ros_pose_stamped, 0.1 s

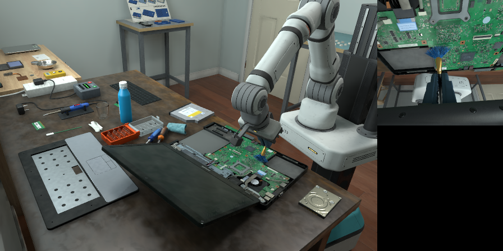R 477 189 74, -53 -20 -82, 36 -93 0, 6. Base. Camera 1002 771 546, -36 -79 -49, -91 40 2
pose: {position: {x: 0.4767, y: 0.1891, z: 0.0745}, orientation: {x: 0.938, y: 0.174, z: -0.295, w: 0.054}}
gripper: {position: 0.0057}
base: {forward: 0.0000, left: 0.0000, turn_left: 0.000}

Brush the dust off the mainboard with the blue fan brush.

pose: {position: {x: 0.4953, y: 0.1963, z: 0.0739}, orientation: {x: 0.938, y: 0.175, z: -0.295, w: 0.054}}
gripper: {position: 0.0001}
